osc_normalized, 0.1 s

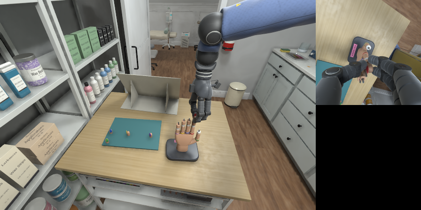R 618 -192 1129, -17 2 -99, -97 -20 16, 5, tips 0 -14 176, 15 8 176, -15 18 178. Camera 142 -8 1568, 79 -2 -61, -3 -100 0

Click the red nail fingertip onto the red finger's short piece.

[0.000, 0.000, 0.000, 0.000, 0.000, 0.000, 1.00, 0.000, 0.006, 0.000, 0.000, -0.008, 0.000, 0.000, -0.009, -0.003]
